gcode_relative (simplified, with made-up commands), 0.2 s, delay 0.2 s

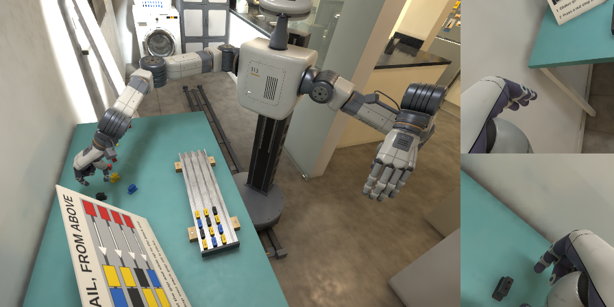R 766 -264 74, 0 0 -100, 81 -59 0, 26, tips 15 18 124, 15 76 126, 6 43 74, -10 40 66, -22 39 60. L 406 464 241, 0 0 -100, -100 0 0, 96, tips 15 12 123, 21 -106 124, 4 -106 125, -13 -107 122, -28 -104 102. Base. Camera 973 347 663, -66 -37 -66, -54 84 7

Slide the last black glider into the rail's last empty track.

T1 G91 G1 X0.5 Y0.6 Z0.8 A0.1 B0.1 C0.6 S25.9
